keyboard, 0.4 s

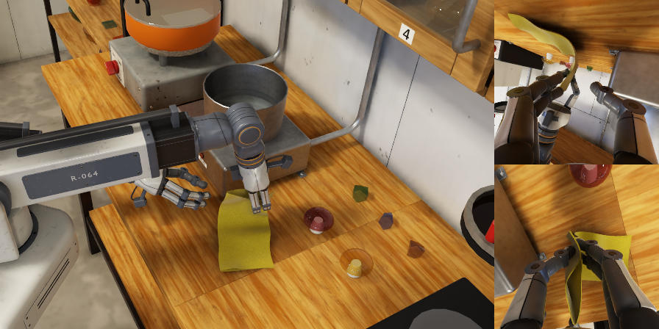R 78 883 872, 19 97 12, 21 8 -97, 0, tips 0 -10 146, 12 4 148, -12 5 146. L -52 870 887, 93 37 1, -9 20 98, 40, tips 0 29 146, 12 -28 146, -12 -28 147. Camera 967, 4 66 75, 100 -6 0

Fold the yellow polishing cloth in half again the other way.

R> a1 f5 s28 i15 e4 j1 L> a48 r15 w28 j7
